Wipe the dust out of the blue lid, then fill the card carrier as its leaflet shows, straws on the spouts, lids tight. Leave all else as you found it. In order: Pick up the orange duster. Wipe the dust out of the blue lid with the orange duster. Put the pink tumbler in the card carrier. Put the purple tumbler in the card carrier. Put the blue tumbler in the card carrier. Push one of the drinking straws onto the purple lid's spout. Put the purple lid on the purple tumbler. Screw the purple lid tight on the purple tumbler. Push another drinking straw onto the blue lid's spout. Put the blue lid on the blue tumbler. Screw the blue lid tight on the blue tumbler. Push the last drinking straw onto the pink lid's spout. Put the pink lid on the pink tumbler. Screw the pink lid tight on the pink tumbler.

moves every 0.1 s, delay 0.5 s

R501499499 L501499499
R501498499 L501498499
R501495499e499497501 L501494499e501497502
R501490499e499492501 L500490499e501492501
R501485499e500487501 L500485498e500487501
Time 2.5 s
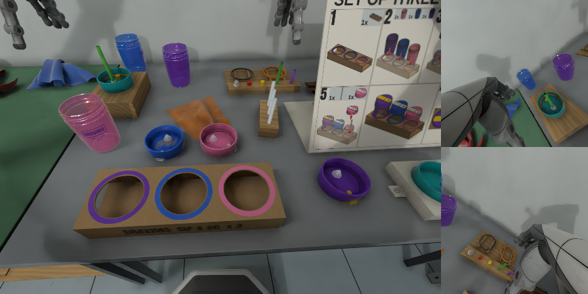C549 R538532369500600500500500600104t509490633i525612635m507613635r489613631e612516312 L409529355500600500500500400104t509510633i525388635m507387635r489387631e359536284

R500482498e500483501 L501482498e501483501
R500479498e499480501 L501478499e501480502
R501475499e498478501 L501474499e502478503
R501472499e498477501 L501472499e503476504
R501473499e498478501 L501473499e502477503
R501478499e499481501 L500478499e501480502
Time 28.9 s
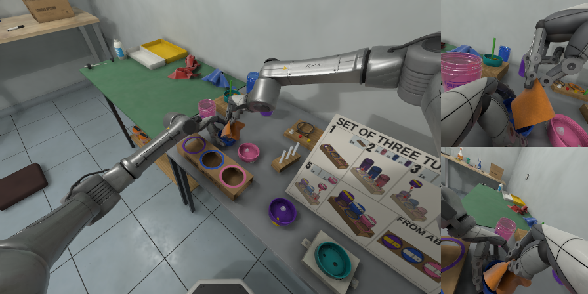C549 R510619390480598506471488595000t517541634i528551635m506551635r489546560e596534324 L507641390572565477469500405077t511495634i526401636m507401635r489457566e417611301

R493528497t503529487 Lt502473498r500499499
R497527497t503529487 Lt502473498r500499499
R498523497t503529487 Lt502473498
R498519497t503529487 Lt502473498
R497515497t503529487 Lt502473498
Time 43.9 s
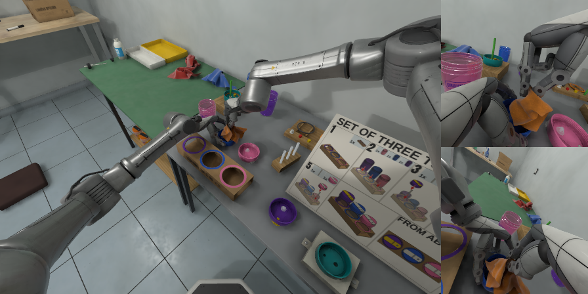C549 R508625390495600504466495594000t517541634i526553635m506550635r489546560e587531326 L507641390572565477469500405077t511495634i526402636m507402635r489454560e417611301

R497513497t501513495m500495497 Lt502473498
R497511497t501514495i498492497 Lt502473498
R498508497t501514495 Lt502473498
R500506497t501515495i497492497 Lt502473498
R502506494t502518494i496490496m500493496 Lt502473498
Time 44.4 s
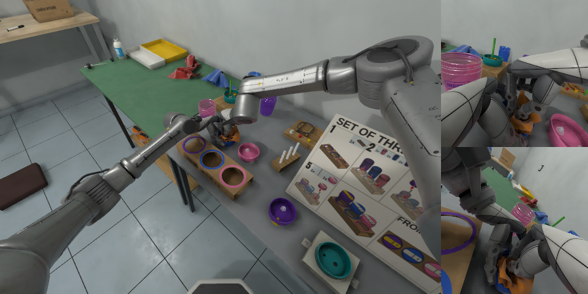C549 R505638390496600504466495594000t517541634i526553635m505550635r489546560e580541329 L507641390572565477469500405077t511495634i526402636m507402635r489454560e417611301

R506506491t502521492i496489495m500492495 Lt502473498
R510506492t502523491i496487495m499490495e505501499 Lt502473498
R513506496t503525489i495485493m498488493 Lt502473498
R513506501t503528488i494484493m497486493 Lt502473498
R513506507t503528487m496486492 Lt501473498
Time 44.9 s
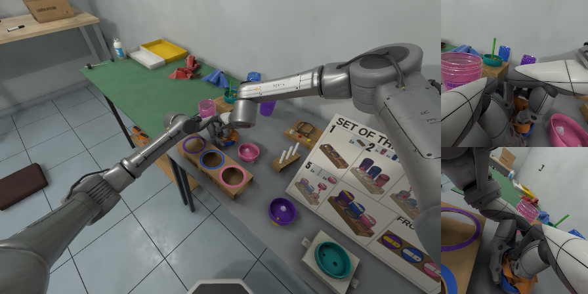C549 R504641390496600504466495594000t517542634i526553635m506550635r489546560e579543330 L507641390572566477469500405077t511495634i526402636m507402635r489454560e417611302

R510507511t503528487i493488494 Lt501474498m499514499
R506507513t503528487 Lt501476498i499516500m499517498
R502506513t503529487i495487494 Lt500479498i499519500
R498506512t504531487i500485493 Lt500480498m500520498
R495507508t504532487 Lt500480498
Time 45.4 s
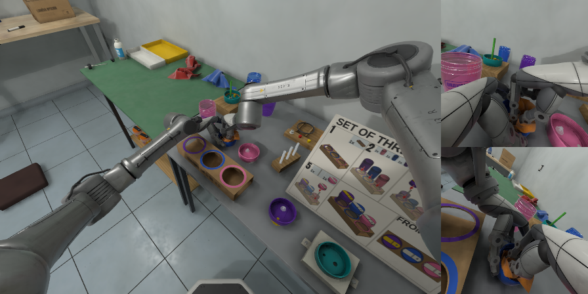C549 R508641390496600504465495594000t517542634i528550635m507551635r489546560e582542329 L508641390572565477469500405077t511493634i526400636m507400635r489454560e418611302

R492507503t504533487i501486494 Lt500480498
R491507498t504533487 Lt500480498i499517501
R491507493t504533487 Lt500480498
R493507489t504532487 Lt500479498i499519501
R497507486t504532487 Lt500477498i499517500m500517498
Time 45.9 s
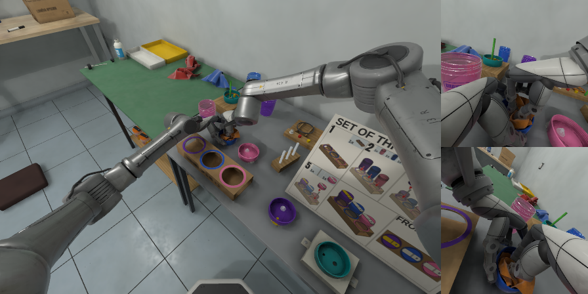C549 R506641394496600503466496594000t516538635i522551634m506546633r489546560e578543330 L507641391572566477470500405077t512491634i526397635m507398635r489454560e417611302

R503507486t504532487 Lt500475498i499515500
R508507487t504531487i497487494 Lt501473498i500512500m500513499
R512507492t504531487 Lt501472498m500512499
R515507496t504531487 Lt501473498i499510500
R515507502t504531487 Lt500474499m499512499
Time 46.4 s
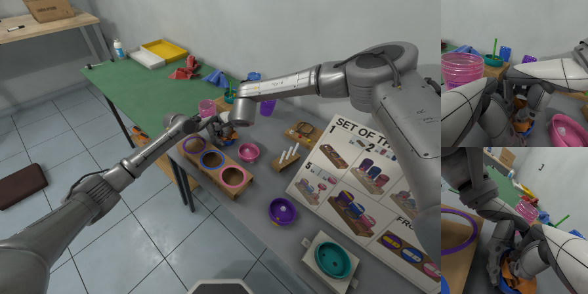C549 R504641391497600504466495594000t517539635i524550634m507548634r489546560e578542330 L507641391572565477469500405077t511496634i526402636m507402635r489454560e417611302

R513506507t504531487 Lt502473499i499512501
R509507511t504531487 Lt502474499
R505507513t504531487 Lt502474498i499514500m499515498
R500506512t504531487 Lt501476497
R496506511t504531487 Lt501478497i499519500m500519498
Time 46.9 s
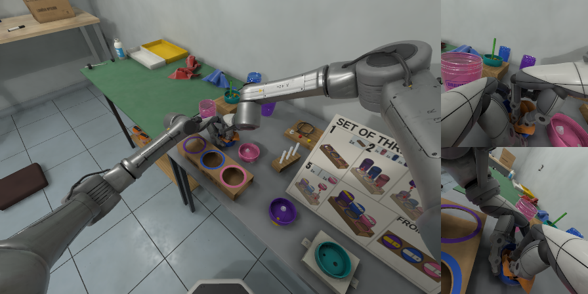C549 R508641388496600504466495594000t517539635i523551634m507548634r489546560e582541329 L507641390572565477469500405077t511496634i526402635m508402635r489454560e417611302

R492507508t504532487 Lt500480498m500521498
R489507503t504532487 Lt501479498i499519501m500520499
R489506498t504533486 Lt501480498
R492506492t504532486 Lt501481498i500518501m500518499
R495507487t504532486 Lt501479498i500516501
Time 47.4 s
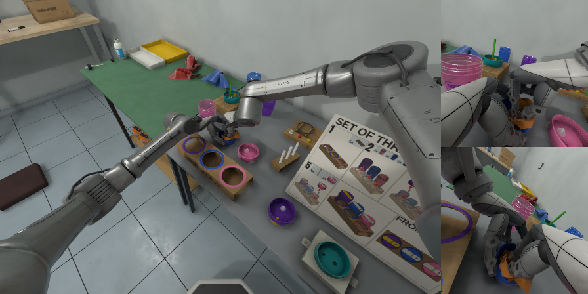C549 R508641393496600503466496594000t516538635i523550634m506546633r489546560e580542330 L507641392572566478470501405077t512489634i525396635m506396635r489454560e417611302

R499506485t504532486 Lt501477498m500515499
R504506486t504532487 Lt502475498i499511500m500512499
R509507488t504531487 Lt502475498
R513507492t504531487 Lt502474498
R515507496t504531487 Lt502475499i499513501m500514499
